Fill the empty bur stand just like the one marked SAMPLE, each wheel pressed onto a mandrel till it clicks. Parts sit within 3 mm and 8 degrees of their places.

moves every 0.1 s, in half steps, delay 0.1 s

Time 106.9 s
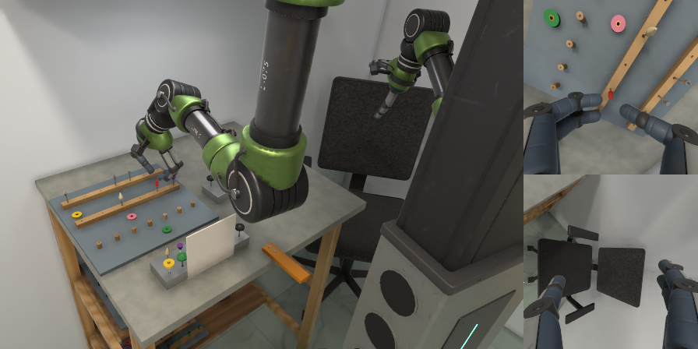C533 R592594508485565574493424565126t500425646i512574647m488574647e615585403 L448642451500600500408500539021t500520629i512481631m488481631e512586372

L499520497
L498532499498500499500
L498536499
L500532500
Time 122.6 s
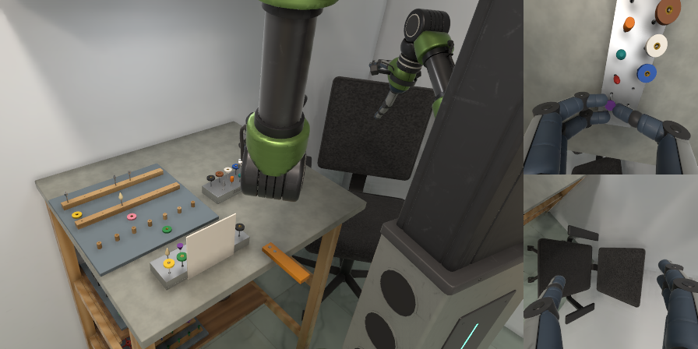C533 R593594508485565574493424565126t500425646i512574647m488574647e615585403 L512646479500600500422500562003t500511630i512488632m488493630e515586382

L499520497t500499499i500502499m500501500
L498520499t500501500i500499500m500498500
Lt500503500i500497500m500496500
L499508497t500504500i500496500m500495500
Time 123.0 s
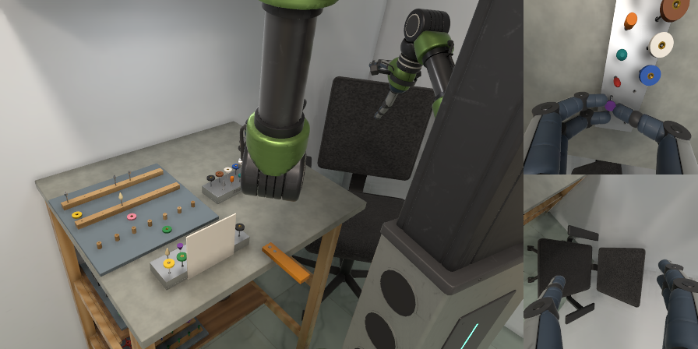C533 R593594508485565574493424565126t500425646i512574647m488574647e615585403 L511649479500600500422500562005t500512630i512487632m488492629e515586383

Lt500505500i500495500m500495500
Lt500506500i500495500m500491501
Li500497499
hold
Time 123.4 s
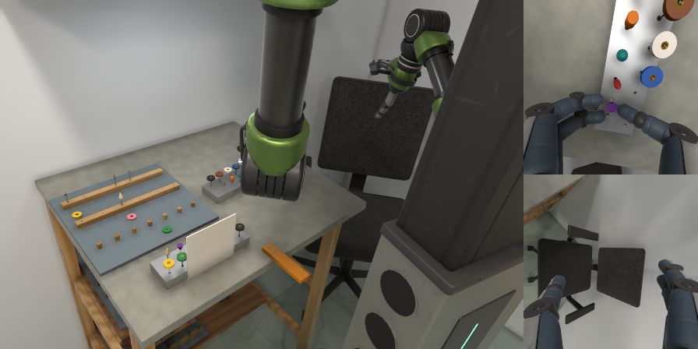C533 R592594508485565574493424565126t500425646i512574647m488574647e615585403 L511650479500600500422500562018t500518630i512482631m488484630e515586383

hold
hold
L501490498
L499478497500498500500
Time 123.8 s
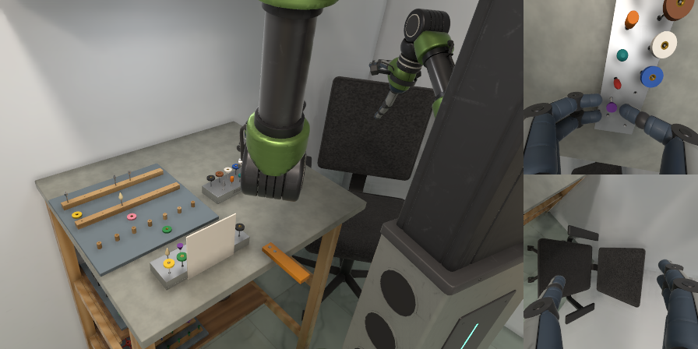C533 R592594508485565574493424565126t500425646i512574647m488574647e615585403 L511649479500600500422500562021t500519630i512481631m488482630e515586383

L490458490500496500500
L475448480500492500500t500501500m500499500
L445454460500482500500
L417472440500472500500
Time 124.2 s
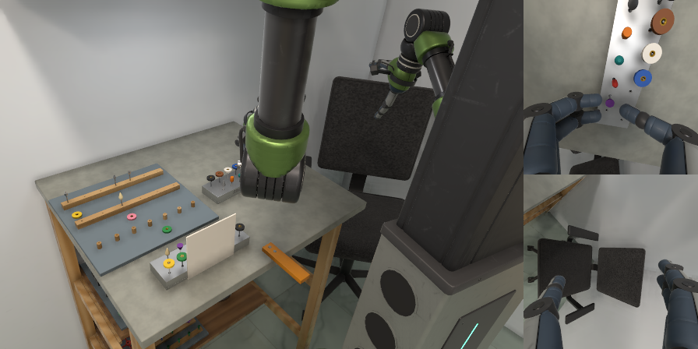C533 R593594508484565574493424565126t500425646i512574647m488574647e615585403 L508642477500600500419500559021t500520630i512481631m488481630e514586380

L394490424500464500500
L386500419500460500500i500499500
L384502415500460500500
L386504416499460502500t500501500m500499500
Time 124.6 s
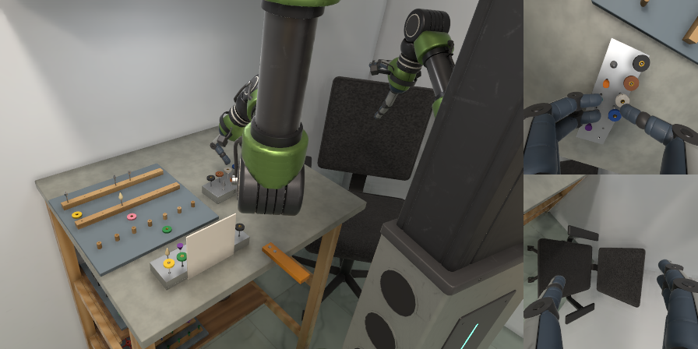C533 R592594508484565574493424565126t500425646i512574647m488574647e615585403 L491642465501600501409500541022t500520630i512481631m488481630e513587371

L386504416499460502500
L386504416499460502500i500499500
L384504415499460502500
L383502416499460502500t500501500m500499500
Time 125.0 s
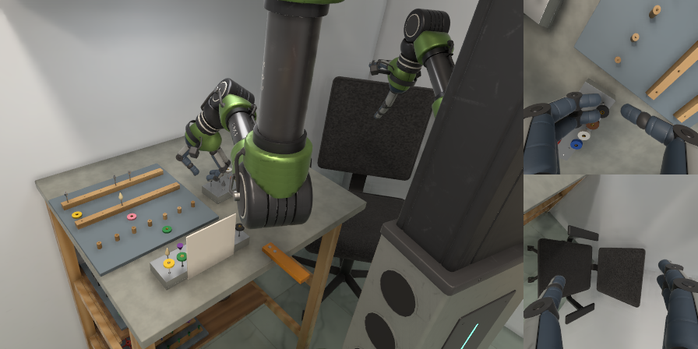C533 R592594508484565574493424565126t500425646i512574647m488574647e615585403 L472642452501600500402501520024t500521630i512480631m488480631e514586365

L383502416499460502500
L384504415499460502500
L386504416499462502500
L389506418499462502500
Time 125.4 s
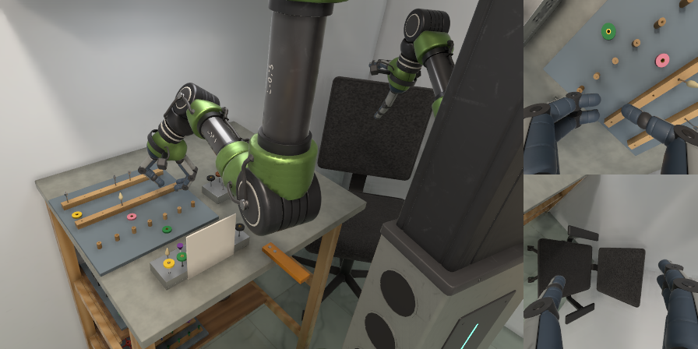C533 R592594508484565574493424565126t500425646i512574647m488574647e615585403 L453643438501600500400501498025t500522630i512480631m488479631e516586365

L399508428499466502500
L416512439499470502500
L444520458
L470522477
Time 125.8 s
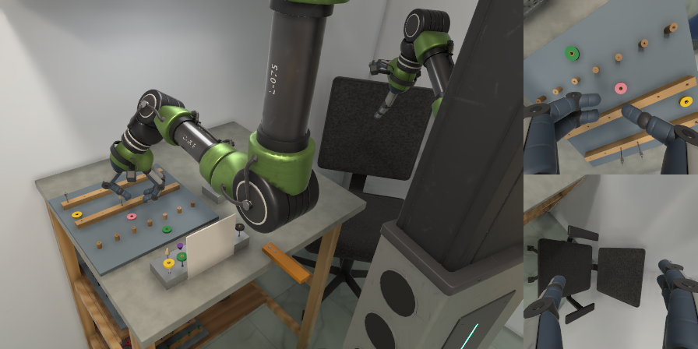C533 R592594508485565574493424565126t500425646i512574647m488574647e615585403 L439645428501600500402501481025t500522630i512479631m488479631e514586368

L490518490499496502500
hold
hold
L501500498
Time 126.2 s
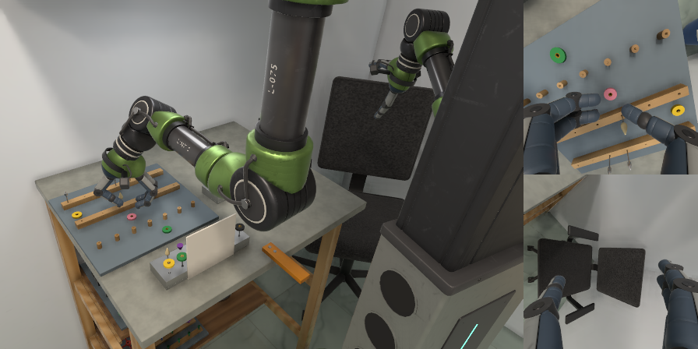C533 R592594508485565574493424565126t500425646i512574647m488574647e615585403 L438647427501600500402501479025t500522630i512479631m488479631e514587369

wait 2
L501512498
L504526498
L504542498501500503500
L504548498
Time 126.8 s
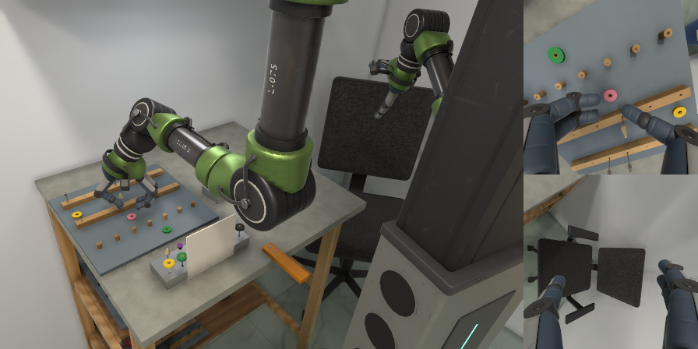C533 R592594508485565574493424565126t500425646i512574647m488574647e615585403 L438650427501600500402500479025t500522630i512479631m488479631e514587369

L504542498
L501530498
L501516498
hold
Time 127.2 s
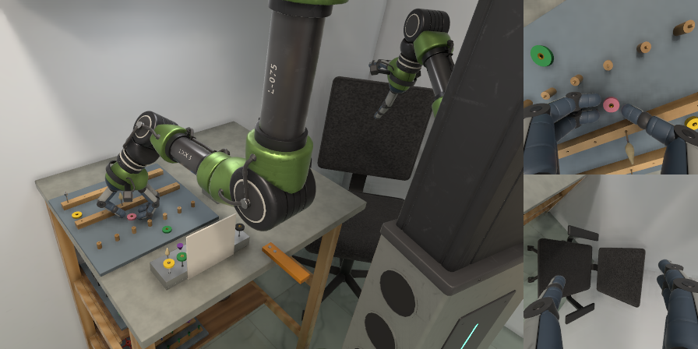C533 R592594508485565574493424565126t500425646i512574647m488574647e615585403 L438656427499600500402499479025t500522630i512479631m488479631e514587369

hold
hold
Lt500496500i500505500m500504500
Lm500505500
Lt500495500i500505500m500505500
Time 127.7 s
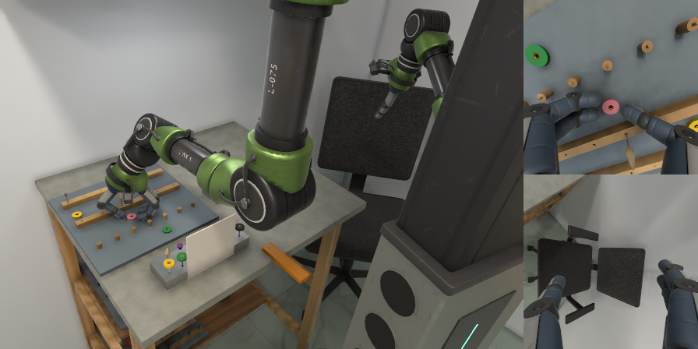C533 R592594508485565574493424565126t500425646i512574647m488574647e615585403 L438656427499600500402499479022t500520629i512482631m488481631e514587369

Lt500495501i500505500m500505500
Li500505500m500505500
Lt500495500i500505500m500505500
Lt500500499i500500499m500502500
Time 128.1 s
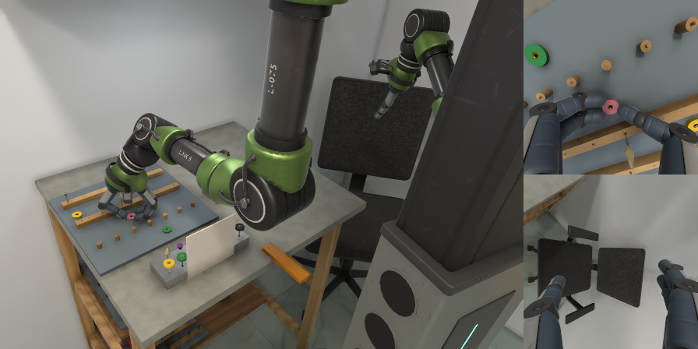C533 R592594508485565574493424565126t500425646i512574647m488574647e615585403 L437656427499600500402499479013t500517630i512486632m488487631e514586369

Lt500494496i500505497m500504497
Li500504497
Lt500496499i500503499m500502499
Lm500502499
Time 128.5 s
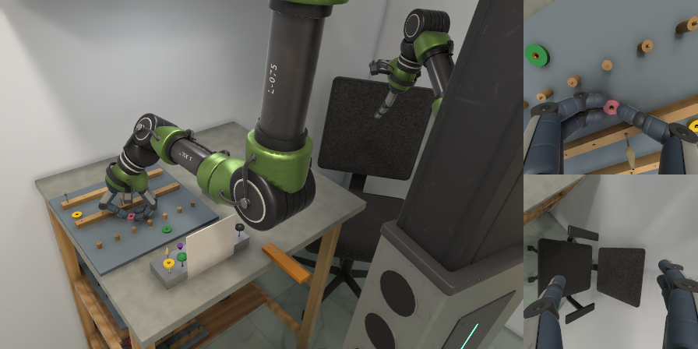C533 R592594508485565574493424565126t500425646i512574647m488574647e615585403 L438656427499600500402499479010t500515628i512487631m488487631e514587369

Lt500498500
Lt500497499i500504498m500503498
L501498498
L502490497t500496498i500505497m500504497
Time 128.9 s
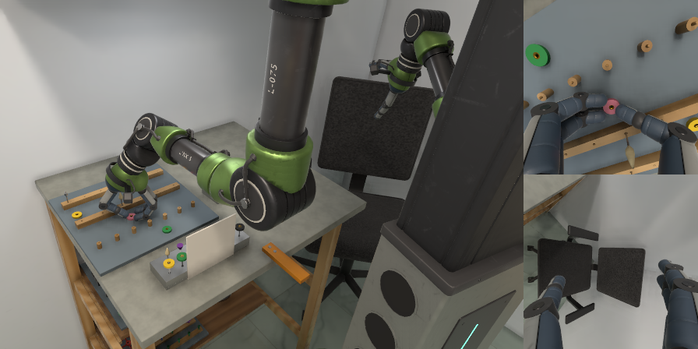C533 R592594508485565574493424565126t500425646i512574647m488574647e615585403 L438656427499600500402499479010t500514628i512487631m488487631e514587369

L501472498
L500448500t500494497i500505497m500505498
L492424512500502500500
L483408527500506500500
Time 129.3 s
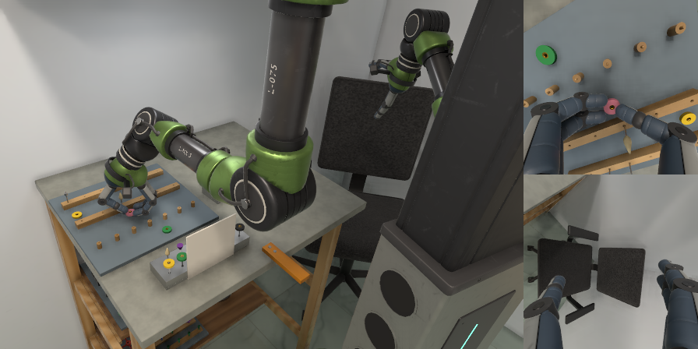C533 R592594508485565574493424565126t500425646i512574647m488574647e615585403 L437650427499600500402499479010t500515628i512487631m488488630e514587368

L469410549501516498500t500492496i500506497
L455426569501528498500i500507497m500506497
L444448585500538500500
L436468596500542500500t500491495i500508496
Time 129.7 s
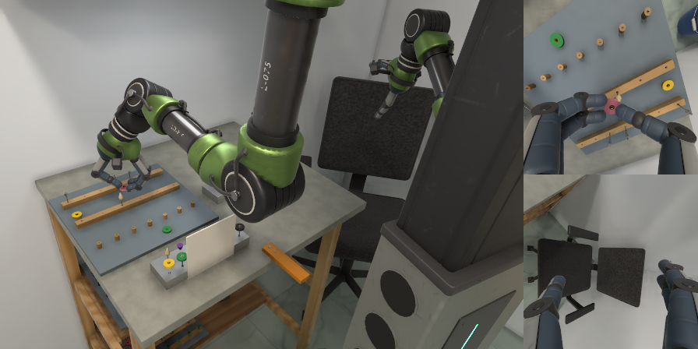C533 R592594508485565574493424565126t500425646i512574647m488574647e615585403 L431638437500600500400500491010t500514628i512487631m488487631e508586375

L438484596500540500500t500490494m500507496
L445496583500534500500
L459506562502524501500i500509495m500508496
L475514536502514501500t500489493
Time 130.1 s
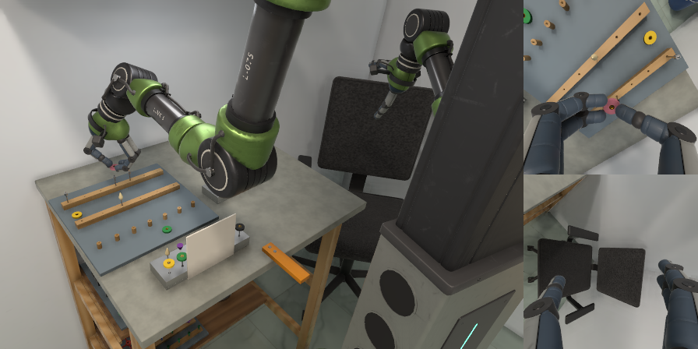C533 R592594508485565574493424565126t500425646i512574647m488574647e615585403 L422636451500600500401500511010t500514628i512487631m488487631e498584386

L491516516
L498512503t500488492i500510494m500509495
hold
Lt500487492i500511494m500510495
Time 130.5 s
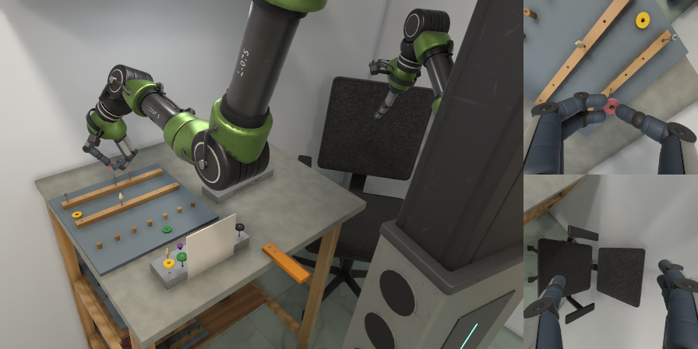C533 R592594508485565574493424565126t500425646i512574647m488574647e615585403 L420639454500600500401500514010t500514628i512487631m488487631e497583387

hold
Lt500486490i500512493m500511494
hold
hold
hold
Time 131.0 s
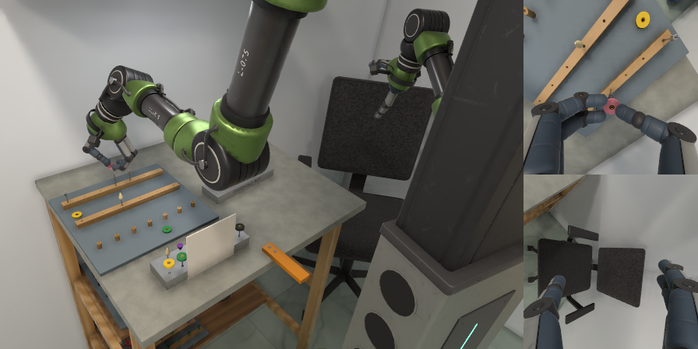C533 R592594508485565574493424565126t500425646i512574647m488574647e615585403 L420639453500600500401500514010t500514628i512487631m488487631e497583387

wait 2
L503508499
L504518498
L504528498
L504532498
